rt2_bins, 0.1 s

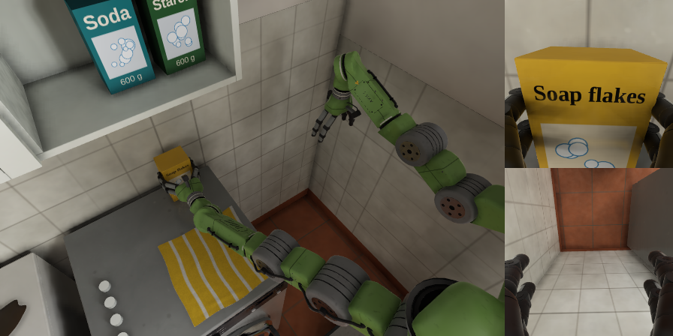R 681 -197 222, 0 0 -100, 0 100 0, 126, tips 18 -74 147, 18 74 147, -18 74 147, -18 -74 147. L 901 347 131, 100 0 -7, 0 -100 0, 100, tips 18 58 148, 18 -57 147, -18 -57 148, -18 58 148. Camera 158 479 1000, 53 -33 -78, -55 -83 -3

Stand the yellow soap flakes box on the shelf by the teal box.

0 128 128 128 128 128 128 0 128 128 128 128 128 128 128 128 128 128 128 128 128 128 132 129 123 127 84 128 130 128 128 126 129 128 126 129 128 130 129
